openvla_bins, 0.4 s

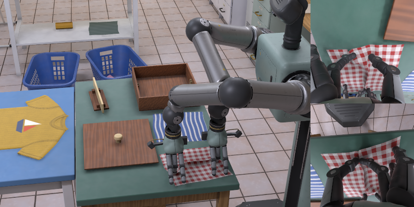R 233 217 1923, 0 85 52, 15 51 -84, 0, tips 0 -17 143, 23 78 145, 0 0 142, -23 79 145. L 66 239 1879, 1 85 53, -15 -52 84, 30, tips 0 24 145, 23 -102 129, 0 -23 147, -23 -100 131. Base. Camera 1191, -1 -86 -51

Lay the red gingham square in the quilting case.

128 128 128 128 128 128 0 128 128 128 128 128 128 128 128 128 128 128 128 128 133 131 128 128 128 59 128 128 128 128 128 128 128 129 127 128 128 128 128 128 128
